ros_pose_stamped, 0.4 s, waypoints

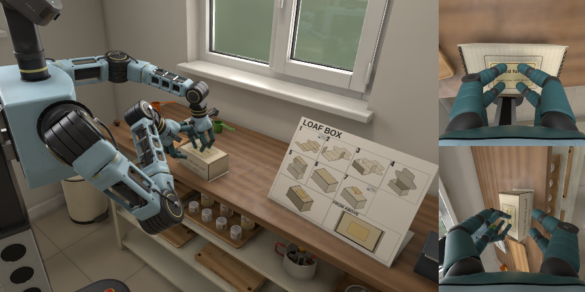R 452 -41 169, 73 4 -68, -68 -8 -73, 63, tips 18 -40 131, 19 39 131, -19 39 131, -19 -39 131. L 562 32 97, 10 1 -99, 14 -99 0, 15, tips 19 16 131, 19 -15 131, -19 -19 131, -19 15 131. Base. Camera -47 -911 718, 52 71 -48, 81 -58 2
right_pose: {position: {x: 0.4520, y: -0.0413, z: 0.1694}, orientation: {x: -0.678, y: 0.618, z: -0.281, w: 0.282}}
right_gripper: {position: 0.0629}
right_thumb: {thumb_x: 0.0185, thumb_y: -0.0399, thumb_z: 0.1306}
right_index: {index_x: 0.0186, index_y: 0.0392, index_z: 0.1306}
right_middle: {middle_x: -0.0186, middle_y: 0.0391, middle_z: 0.1307}
right_ring: {ring_x: -0.0186, ring_y: -0.0394, ring_z: 0.1310}
left_pose: {position: {x: 0.5621, y: 0.0323, z: 0.0967}, orientation: {x: -0.996, y: -0.069, z: -0.050, w: 0.003}}
left_gripper: {position: 0.0151}
left_thumb: {thumb_x: 0.0186, thumb_y: 0.0162, thumb_z: 0.1310}
left_index: {index_x: 0.0186, index_y: -0.0152, index_z: 0.1308}
left_middle: {middle_x: -0.0186, middle_y: -0.0194, middle_z: 0.1306}
left_ring: {ring_x: -0.0186, ring_y: 0.0153, ring_z: 0.1305}
base: {forward: 0.0000, left: 0.0000, turn_left: 0.000}

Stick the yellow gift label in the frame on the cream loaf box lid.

right_pose: {position: {x: 0.4516, y: -0.0413, z: 0.1699}, orientation: {x: -0.678, y: 0.618, z: -0.281, w: 0.282}}
right_gripper: {position: 0.0631}
right_thumb: {thumb_x: 0.0185, thumb_y: -0.0402, thumb_z: 0.1306}
right_index: {index_x: 0.0186, index_y: 0.0396, index_z: 0.1306}
right_middle: {middle_x: -0.0186, middle_y: 0.0395, middle_z: 0.1307}
right_ring: {ring_x: -0.0186, ring_y: -0.0404, ring_z: 0.1310}
left_pose: {position: {x: 0.5608, y: 0.0324, z: 0.0868}, orientation: {x: -0.996, y: -0.069, z: -0.050, w: 0.003}}
left_gripper: {position: 0.0013}
left_thumb: {thumb_x: 0.0186, thumb_y: 0.0081, thumb_z: 0.1314}
left_index: {index_x: 0.0186, index_y: -0.0078, index_z: 0.1313}
left_middle: {middle_x: -0.0186, middle_y: -0.0207, middle_z: 0.1310}
left_ring: {ring_x: -0.0186, ring_y: 0.0092, ring_z: 0.1309}
base: {forward: -0.0002, left: 0.0006, turn_left: 0.000}
